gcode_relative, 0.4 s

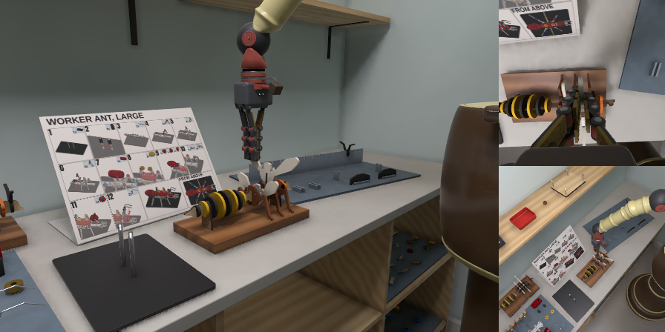R 414 499 161, 0 0 -100, 35 -94 0, 5. Base. Camera -431 849 338, 90 -36 -23, -37 -93 0

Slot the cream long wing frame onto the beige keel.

G91 G1 X0.5 Y1.2 Z-6.9 A0.0 B0.0 C0.0 S0.0
